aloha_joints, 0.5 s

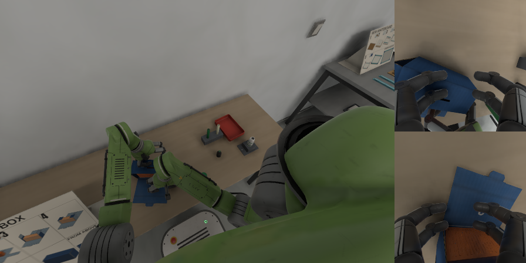R joints -35 -22 29 102 146 121 94, 345 25 11, 9 21 -97, 15 96 22, 43, tips 18 -30 131, 18 30 131, -18 30 130, -18 -30 131. L joints -18 -24 81 46 154 120 -109, 462 8 83, 1 -27 -96, 3 -96 27, 43, tips 18 30 131, 18 -30 130, -18 -30 130, -18 30 130. Torso joints 721. Base. Camera 95 -32 756, 50 -25 -83, -45 -89 0
[-0.314, -0.419, 1.413, 0.804, 2.682, 2.096, -1.896, 0.34, 0.018, 0.030, 0.131, 0.018, -0.030, 0.130, -0.018, -0.030, 0.130, -0.018, 0.030, 0.130, -0.613, -0.381, 0.511, 1.777, 2.541, 2.111, 1.647, 0.34, 0.018, -0.030, 0.131, 0.018, 0.030, 0.131, -0.018, 0.030, 0.130, -0.018, -0.030, 0.131, 0.721, 0.000, 0.000, 0.000]

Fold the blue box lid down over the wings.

[-0.311, -0.425, 1.403, 0.812, 2.697, 2.080, -1.889, 0.35, 0.018, 0.030, 0.131, 0.018, -0.030, 0.130, -0.018, -0.037, 0.133, -0.018, 0.030, 0.130, -0.481, -0.397, 0.565, 1.729, 2.559, 2.193, 1.194, 0.34, 0.018, -0.030, 0.131, 0.018, 0.030, 0.131, -0.018, 0.030, 0.130, -0.018, -0.030, 0.130, 0.721, 0.000, 0.000, 0.000]
